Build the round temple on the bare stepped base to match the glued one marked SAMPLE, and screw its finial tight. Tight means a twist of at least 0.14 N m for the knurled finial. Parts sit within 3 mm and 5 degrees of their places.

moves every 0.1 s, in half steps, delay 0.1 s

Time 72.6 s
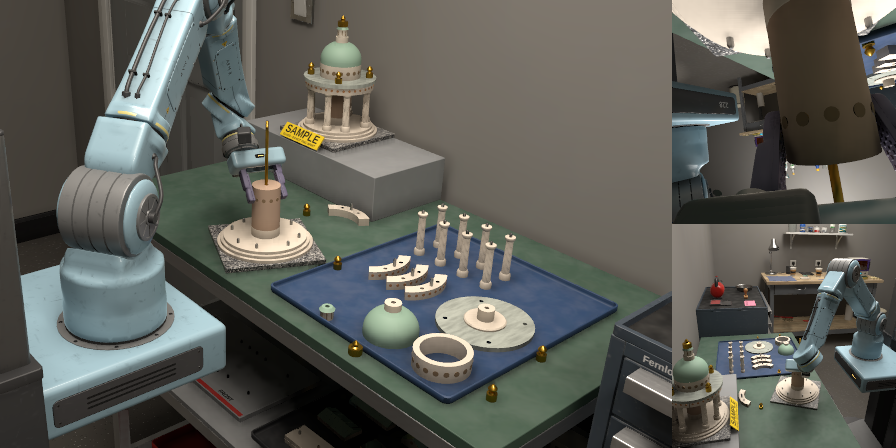C525 R470658612530571436590500543053e447558594

R500500500500500500509
hold
hold
hold
R493486509
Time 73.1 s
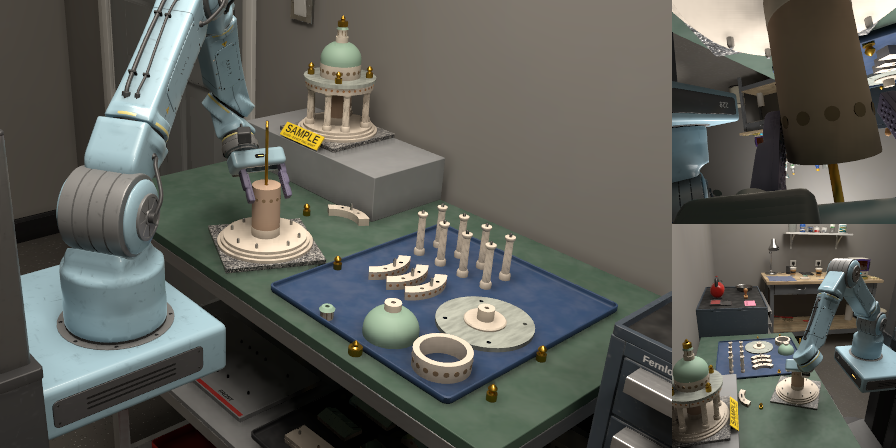C525 R470658612530571436590500543063e447558594

R482468520
R474446546
R472430570500500500496
R497440590506500503500
R533462599513500506493
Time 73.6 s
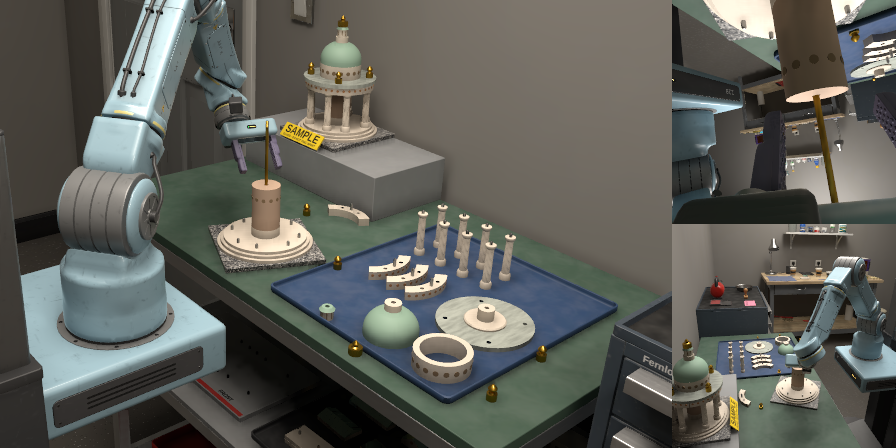C525 R466644626530572438590500543059e442557594

R574488582518502510500
R602506551520502511495
R621514508523500512500
R625520473522500510495
R627516455522500510500
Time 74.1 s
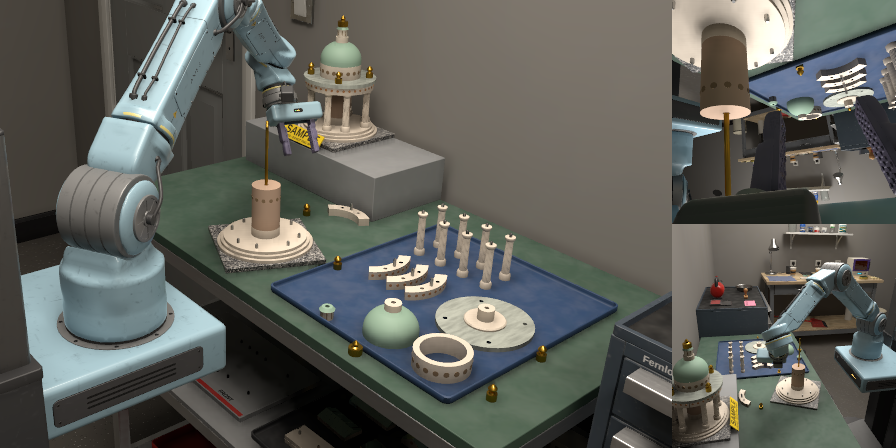C525 R496645634521586454590500543043e458561592

R624510455522500510496
R621506454522500510500
R622508451522500510495
R622510451522500510500
R618510452522500510496
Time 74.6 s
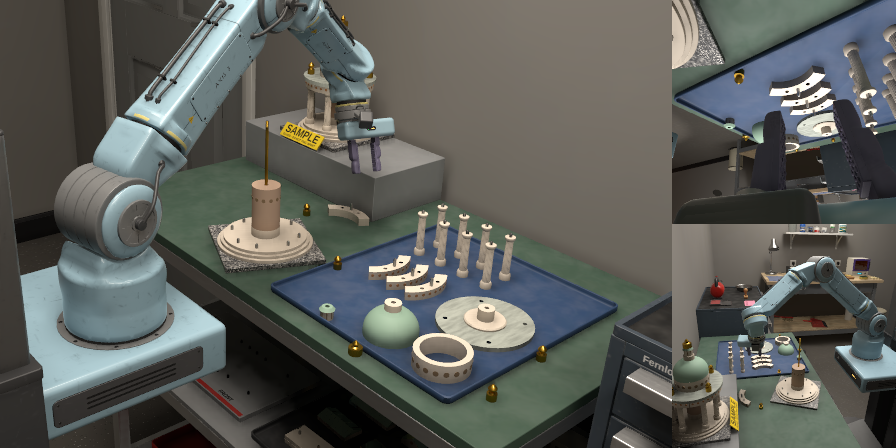C525 R526647622514595471590500543034e479559578

R611510456519500509500
R606514459518500508500
R572526472513500506500
R535536481506500503500
R510530494503500501500
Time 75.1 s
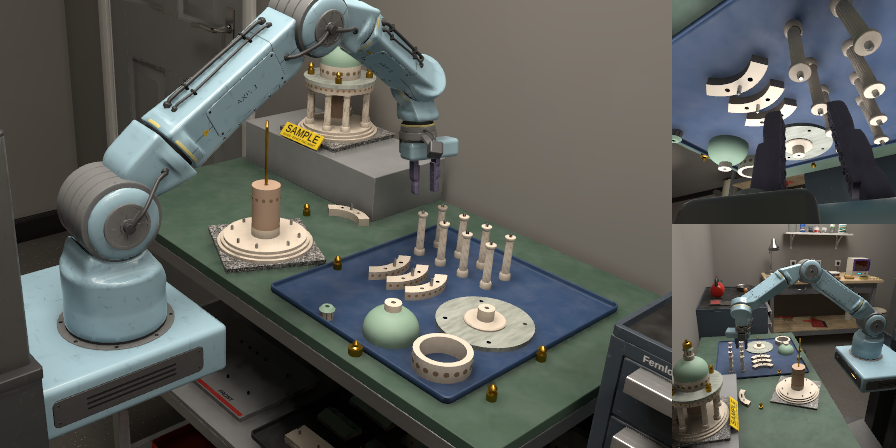C525 R547654612507598484590500543030e494565568

hold
hold
hold
R497516502
R496532505
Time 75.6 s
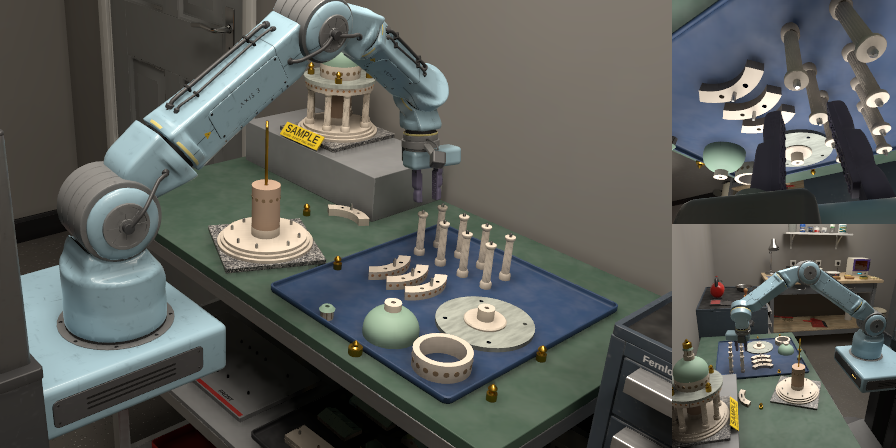C525 R547657612507598484590500543030e494566568

R498540504
R499540503
R501536502
R501530502500500500495
R503516501
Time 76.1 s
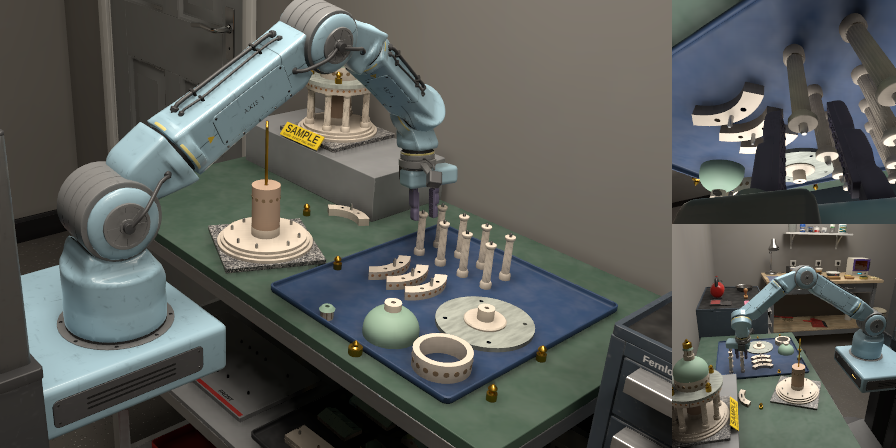C525 R547665613507598484590500543029e497571571

R504506502
R504500502
hold
hold
R500500500500500500476
hold
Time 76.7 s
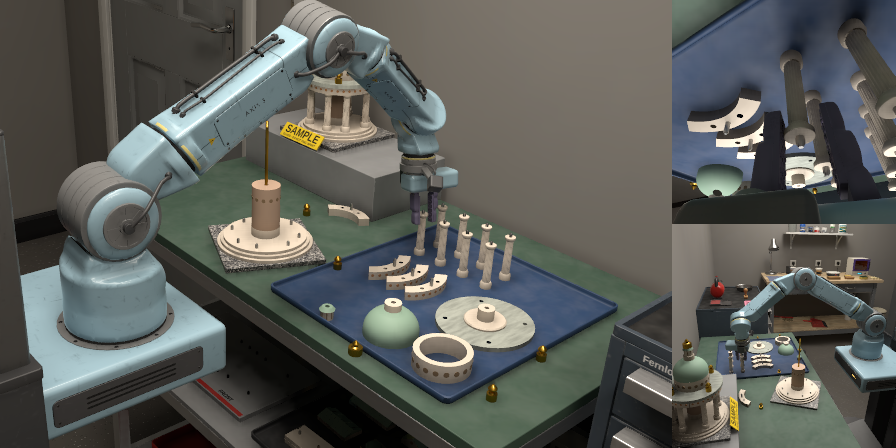C525 R548666613507598484590500543025e497572571

hold
hold
hold
hold
hold
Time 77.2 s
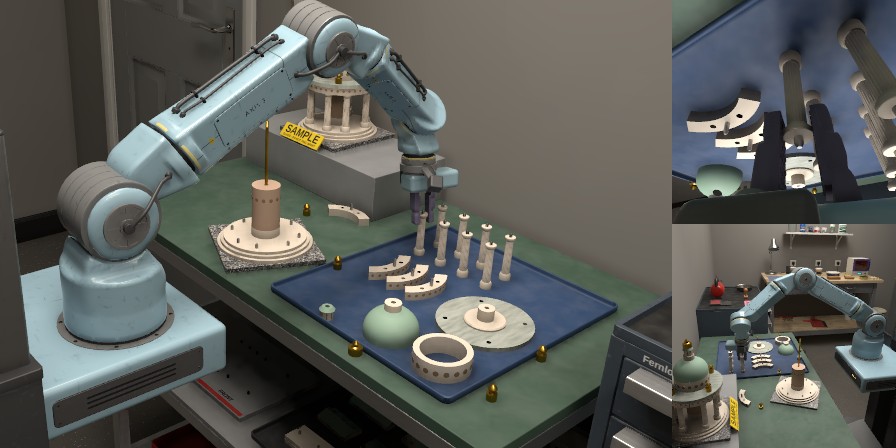C525 R548666613507598484590500543018e497572571

hold
R498478501
R490456503
R462448515
R429454530
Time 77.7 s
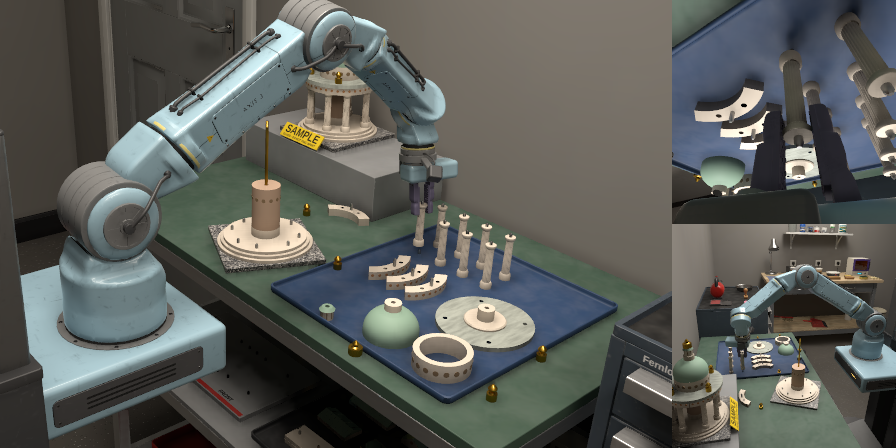C525 R544659615507599485590500543018e494567571

R408460540
R398466544
R393468547
R391468548
R390464546
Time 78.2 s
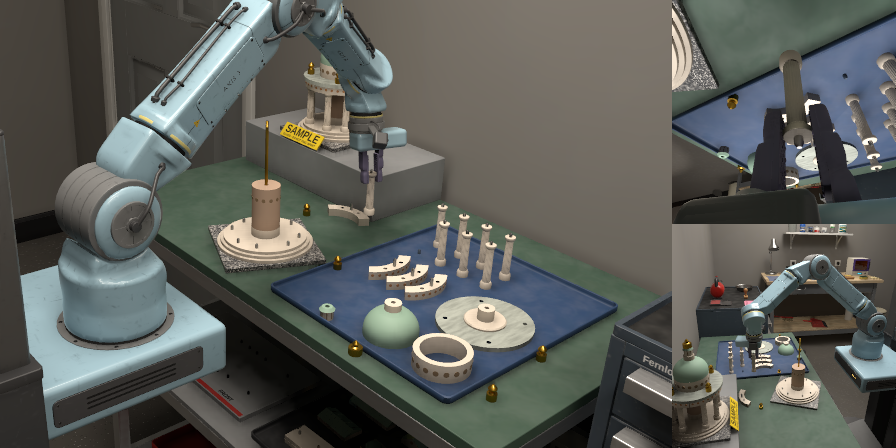C525 R518649627508598484590500543017e478556575

R387460548
R390458549
R389460544
R391462527
R387460509
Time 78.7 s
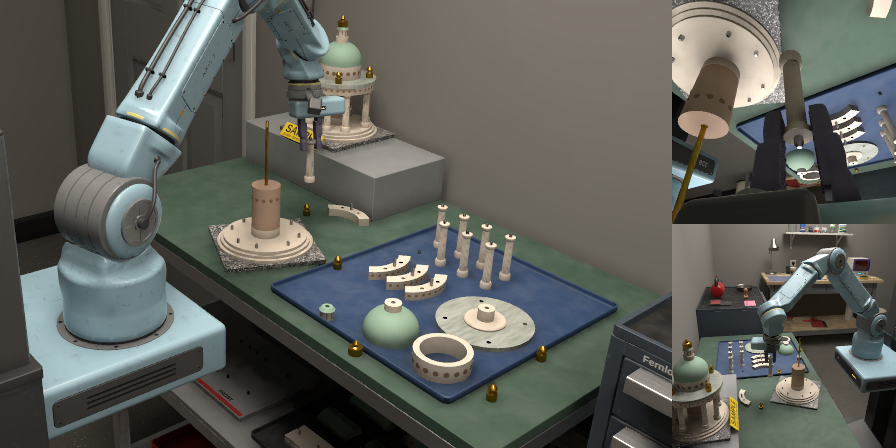C525 R487638639508598484590500543017e462549579

R392458475
R399456446
R415466422
R427484415
R449518430
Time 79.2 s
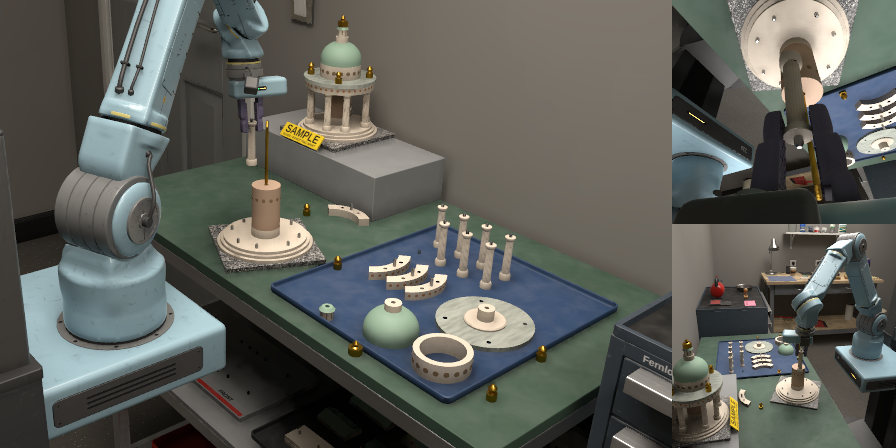C525 R462629625508599485590500543017e448535565

R470550453
R490566478
R499566491
R502568499
R501564502
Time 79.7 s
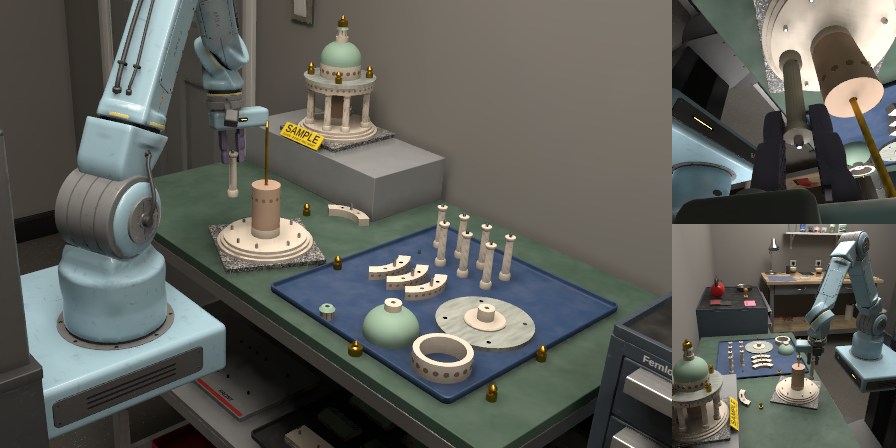C525 R458645619507598484590500543017e449538569

R500556500
R500542500
R500522500
hold
hold
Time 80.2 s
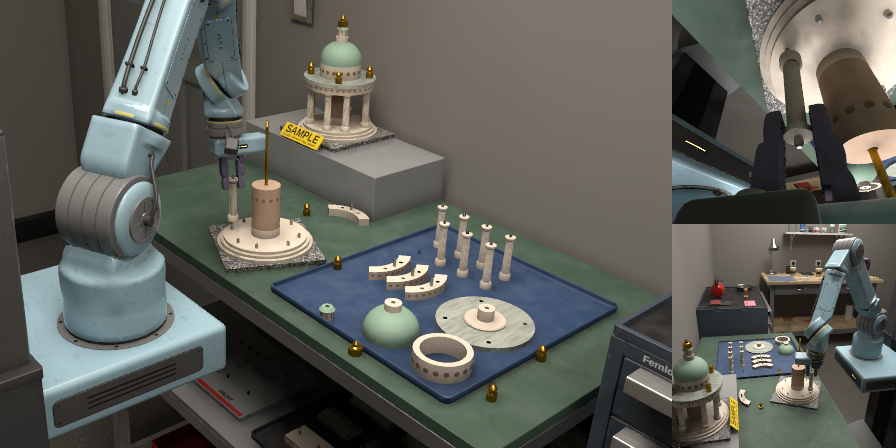C525 R458655619507598484590500543017e450542575

R500500500
R500506500
R500508500
R500510500
R499508498
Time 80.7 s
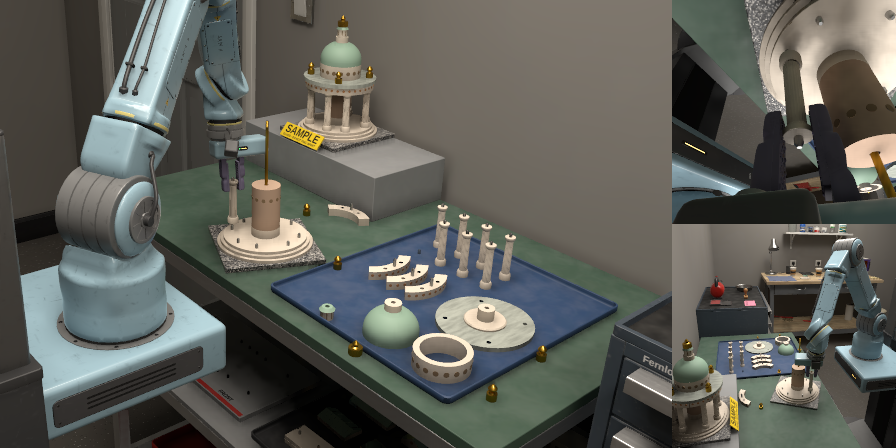C525 R458656619507598484590500543017e451542576

R497508499
R497508499
R500510500
R500510500
R500508500
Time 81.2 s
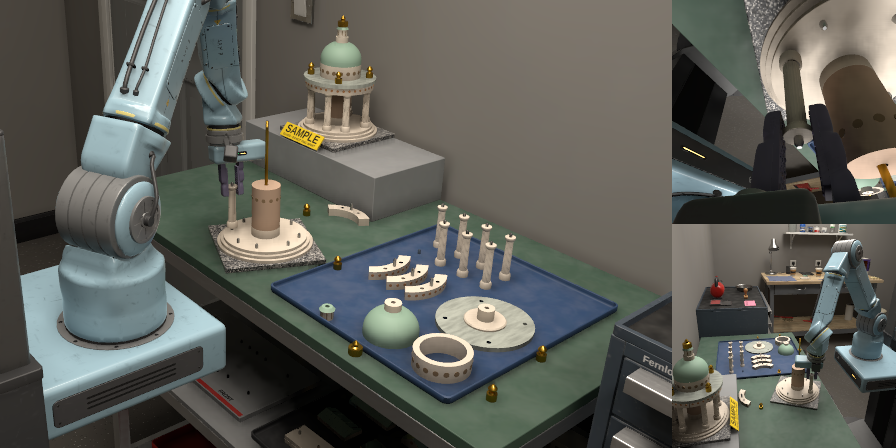C525 R457659619507598484590500543017e451544577

R500508500e509506504
hold
hold
hold
R500500500500500500514
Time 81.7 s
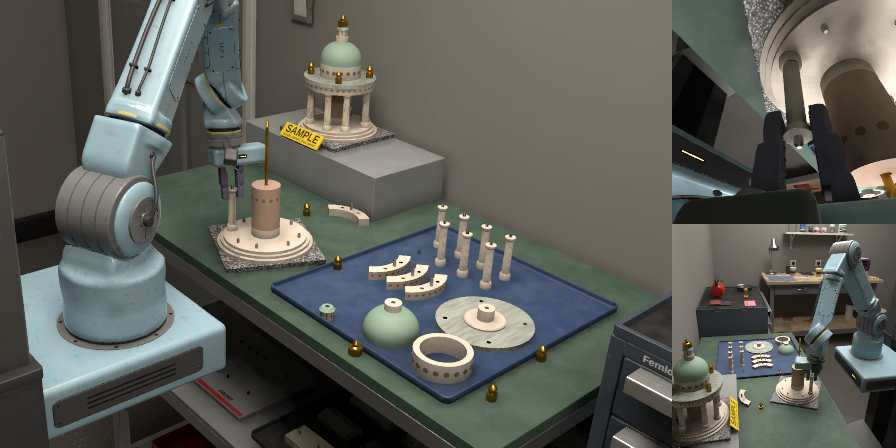C525 R457660619507598484590500543017e452544578

R500500500500500500510
hold
hold
R500490500
R497472499
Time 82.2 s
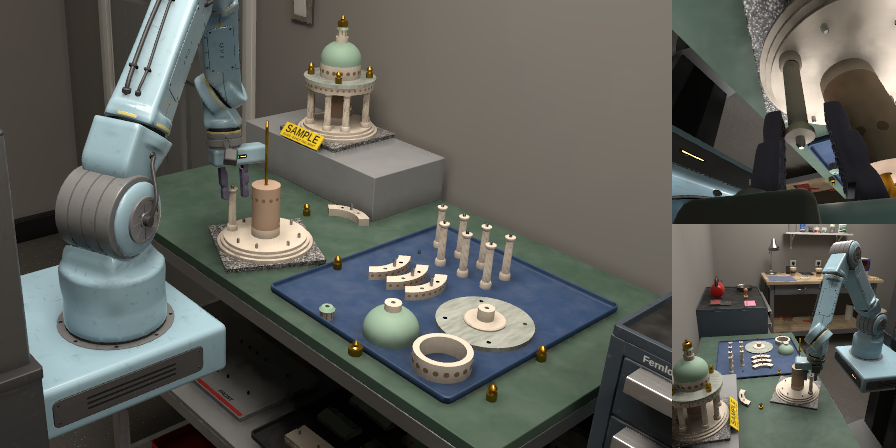C525 R457659619507598484590500543028e452544577

R497442499
R500412500
R502392496
R503386494
R514404473
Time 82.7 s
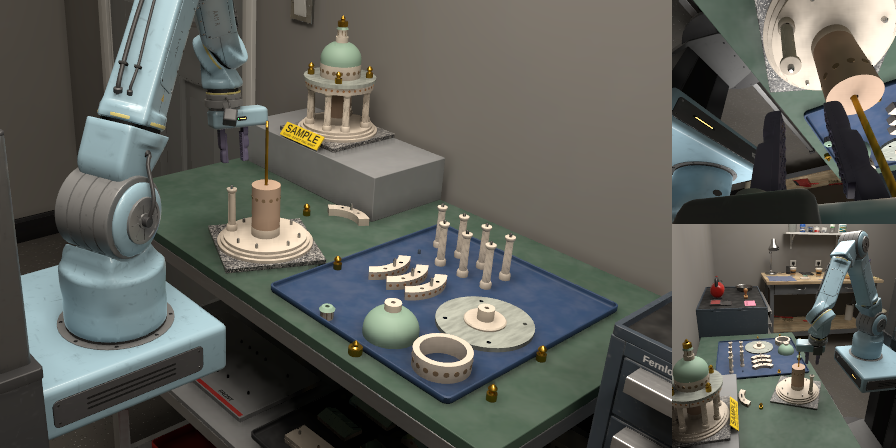C525 R457635618508599485590500543028e447534562

R532436440501500502500
R549472411504500502500
R560502402504500502500
R575520411504500502500
R591528435505500504500
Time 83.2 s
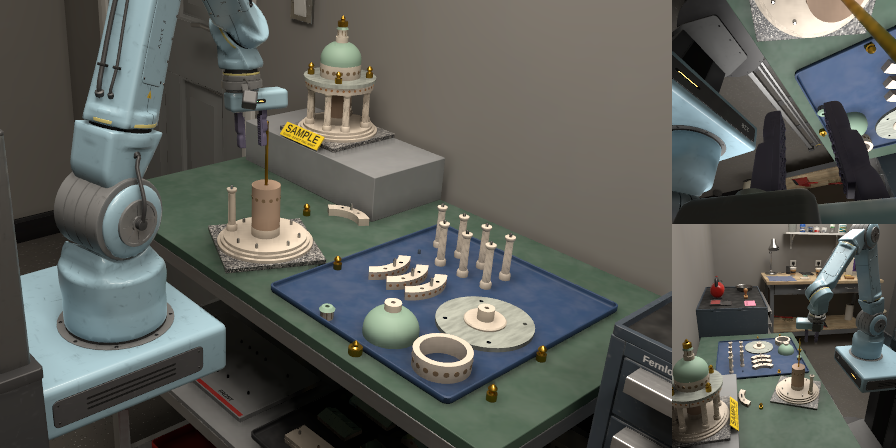C525 R471629596506599488590500543028e445526544

R605530469505500504500
R614532496505500501500
R619532513504500500500
R617530522504500500500
R617528526504500502500
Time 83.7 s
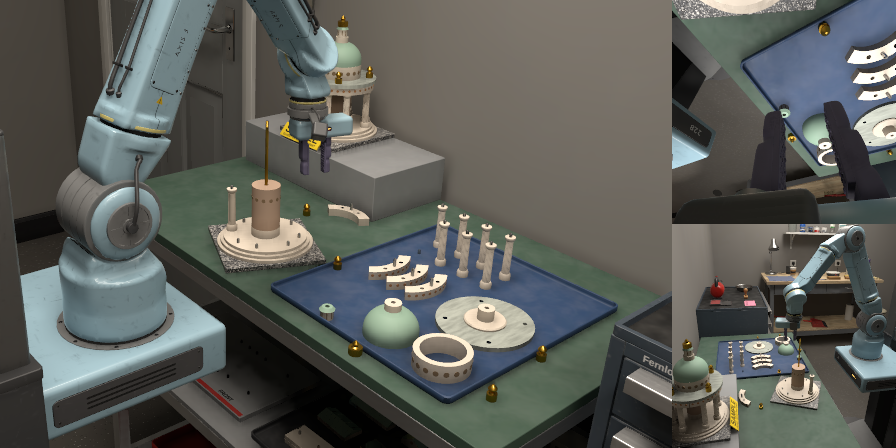C525 R501637594503600492590500543028e462533549

R615526525504500502500
R616528524505500501504
R617532522505500501500
R616532520505500501500
R613532522505500501497
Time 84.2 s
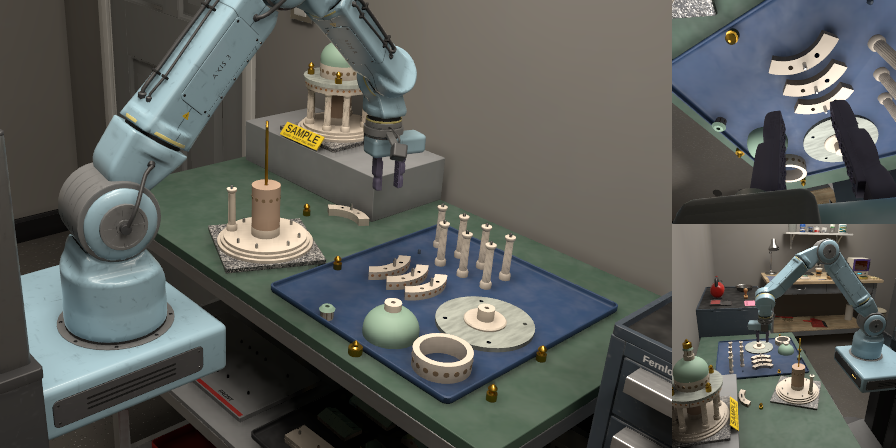C525 R533645599501600496590501543032e485547554

R608532525505500501500
R599536525504500500500
R574536519504500500500
R541538511
R515528505
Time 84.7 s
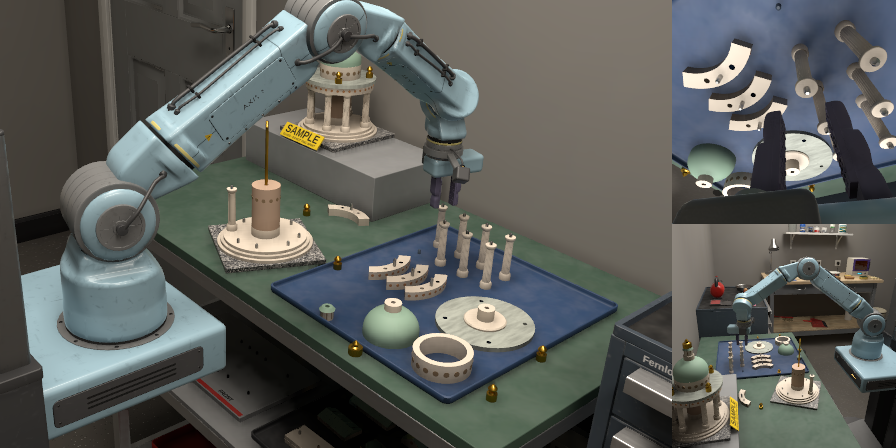C525 R556655603500600500590500543029e500565558

hold
R501502502
hold
hold
R498512501
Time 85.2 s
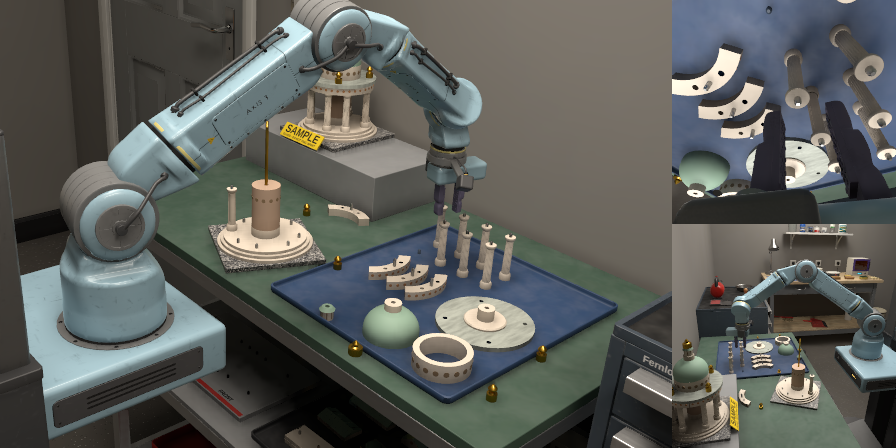C525 R556656603500600500590500543029e501566558

R498524501
R498536501
R498538501
R499534503
R501526502500500500496
